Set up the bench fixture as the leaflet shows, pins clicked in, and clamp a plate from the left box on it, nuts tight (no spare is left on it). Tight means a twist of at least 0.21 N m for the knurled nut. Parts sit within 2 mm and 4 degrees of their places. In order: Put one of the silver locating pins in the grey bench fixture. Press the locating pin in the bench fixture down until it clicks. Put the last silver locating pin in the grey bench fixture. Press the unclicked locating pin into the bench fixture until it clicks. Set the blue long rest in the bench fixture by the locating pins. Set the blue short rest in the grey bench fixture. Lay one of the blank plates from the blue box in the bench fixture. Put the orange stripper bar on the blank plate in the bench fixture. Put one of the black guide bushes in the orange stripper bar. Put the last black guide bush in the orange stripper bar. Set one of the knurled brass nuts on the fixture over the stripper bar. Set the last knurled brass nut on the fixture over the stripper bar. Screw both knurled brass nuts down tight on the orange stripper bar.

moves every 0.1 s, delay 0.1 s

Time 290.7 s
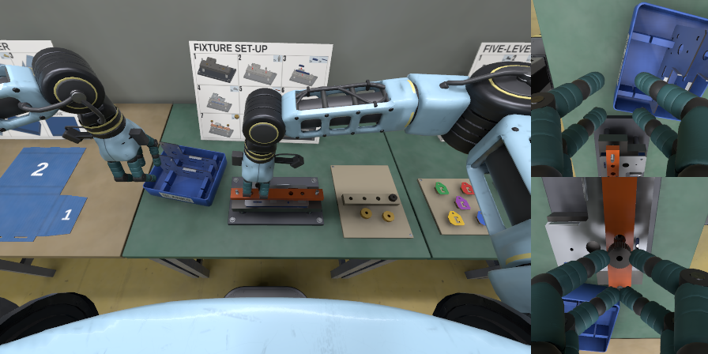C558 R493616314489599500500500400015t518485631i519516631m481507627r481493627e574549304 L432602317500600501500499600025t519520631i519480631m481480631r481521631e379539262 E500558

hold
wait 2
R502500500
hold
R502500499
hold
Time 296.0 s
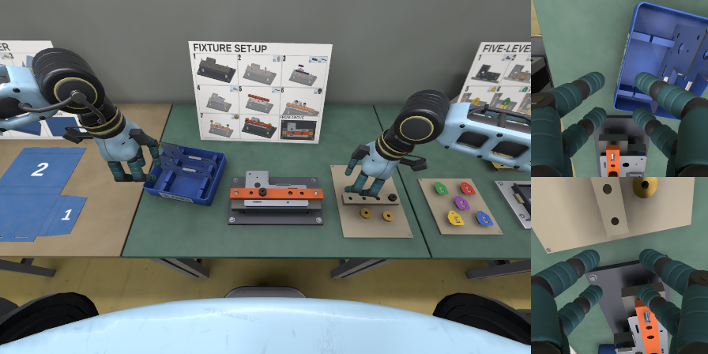C558 R559618319488599503479500402032t518476631i519525631m481524631r481476631e622550266 L432602317500600501500499600025t519520631i519480631m481480631r481521631e378539262 E500558

R562514503500506499500
R555515502500505499500
R542518501500504499500
R528520501500503499500
R516518500
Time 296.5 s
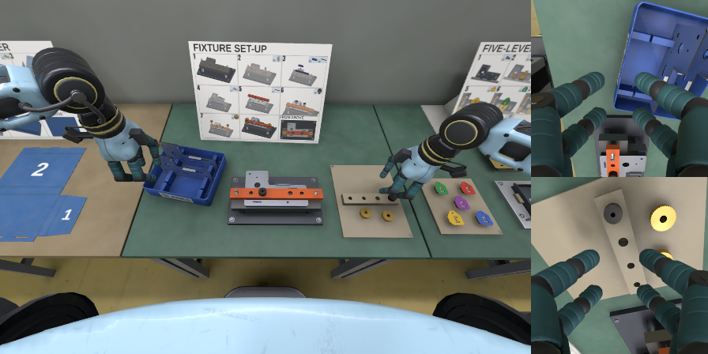C558 R582623320488599504471500404032t518476631i519525631m481524631r481476631e626551253 L432602317500600501500499600025t519520631i519480631m481480631r481521631e378539262 E500558

R507512500
R502505499
hold
hold
hold
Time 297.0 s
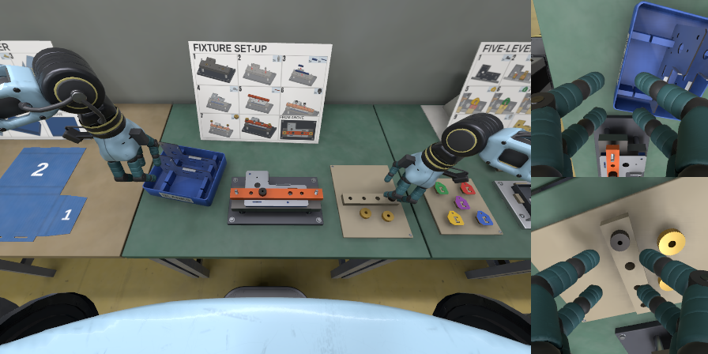C558 R588629321488599504469500405032t518476631i519525631m481524631r481476631e626552252 L432602317500600501500499600025t519520631i519480631m481480631r481521631e378539262 E500558

hold
R499499499
R498499499
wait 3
R499509499
R499519500
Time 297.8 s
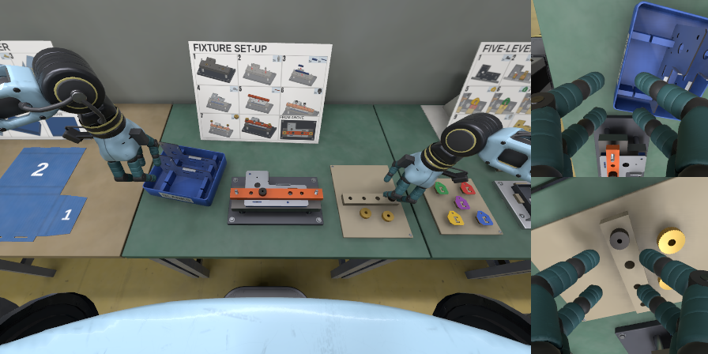C558 R587629321489599504469500405032t518476631i519525631m481524631r481476631e626552253 L432602317500600501500499600025t519520631i519480631m481480631r481521631e378539262 E500558

R499525499
R500524499
R500516499
hold
hold
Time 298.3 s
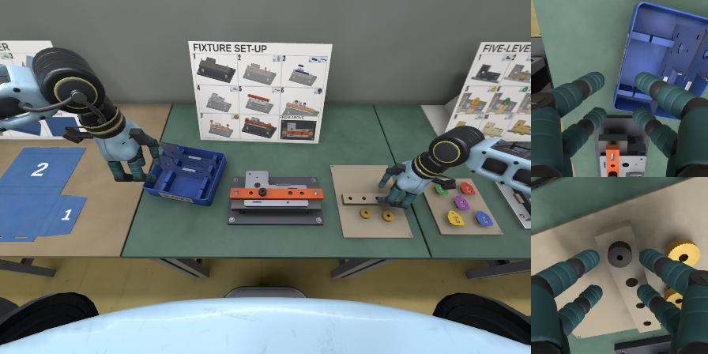C558 R587638321488599503469500405032t518476631i519525631m481524631r481476631e625554255 L432602317500600501500499600025t519520631i519480631m481480631r481521631e378539262 E500558

hold
hold
Rt500511500i500489500m500489500r500511500
Rt500503499i500495499m500495499r500505499
Rt500504500i500496500m500496500r500504500
Rt500505500i500495500m500495500r500505500
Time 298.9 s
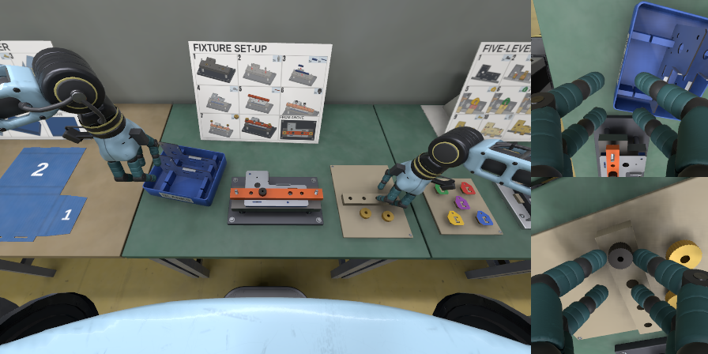C558 R587638321489599504469500405021t518481631i519519631m481519631r481481631e625554255 L432602317500600501500499600025t519520631i519480631m481480631r481521631e378539262 E500558

Rt500504500m500496500r500504500
Rt500504500m500495500r500504500
Rt500502499i500495498m500497499r500502499
R500500499t500505498i500490496m500493497r500507497
Rt500508496i500486494m500490495r500510495
